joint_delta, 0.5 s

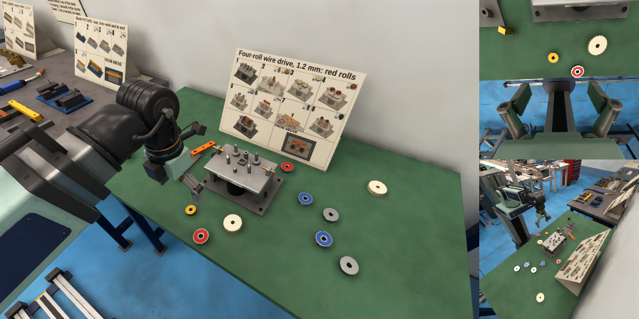R joints 2 100 10 10 -1 -100 -2, 522 -16 132, 0 -1 -100, 0 -100 1, 96. Torso joints 650. Base. Camera 344 -295 546, 58 38 -72, 52 -85 -2

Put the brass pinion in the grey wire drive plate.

R488477501501507522514460 B500500500
